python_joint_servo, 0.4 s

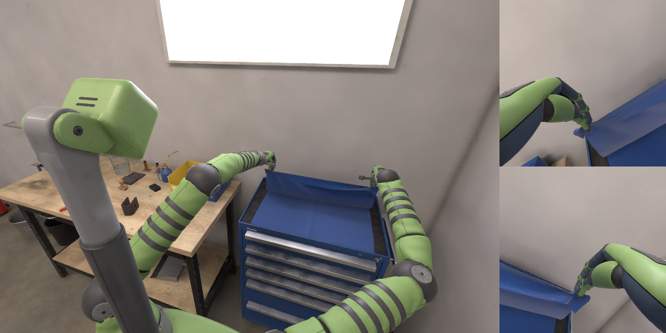R joints 50 67 91 64 -112 43 24, 891 -505 1159, 48 -5 -88, 87 -8 48, 0, tips 11 38 145, 21 42 142, 5 49 145. L joints -47 61 -52 69 -125 -6 150, 889 -5 1155, 46 -5 -89, -88 9 -47, 0, tips 14 -36 146, 24 -46 143, 6 -51 144. Torso joints 522. Camera -174 -262 1761, 83 29 -48, 33 -94 -1
right.servo_j([0.874, 1.175, 1.583, 1.110, -1.959, 0.743, 0.411])
right.gripper.move(0.000)
right.move_thumb(0.011, 0.038, 0.145)
right.move_index(0.021, 0.042, 0.142)
right.move_middle(0.005, 0.049, 0.145)
left.servo_j([-0.823, 1.067, -0.915, 1.210, -2.175, -0.110, 2.612])
left.gripper.move(0.000)
left.move_thumb(0.014, -0.036, 0.146)
left.move_index(0.024, -0.046, 0.143)
left.move_middle(0.006, -0.051, 0.144)
torso.move(0.522)

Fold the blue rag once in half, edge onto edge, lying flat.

right.servo_j([0.906, 1.157, 1.561, 1.125, -1.724, 1.022, 0.239])
right.move_thumb(0.017, 0.069, 0.139)
right.move_index(0.018, 0.029, 0.135)
right.move_middle(0.005, 0.036, 0.139)
left.servo_j([-0.952, 1.219, -1.212, 1.249, -2.169, -0.521, 2.861])
left.move_thumb(0.017, -0.067, 0.140)
left.move_index(0.019, -0.031, 0.136)
left.move_middle(0.006, -0.039, 0.138)
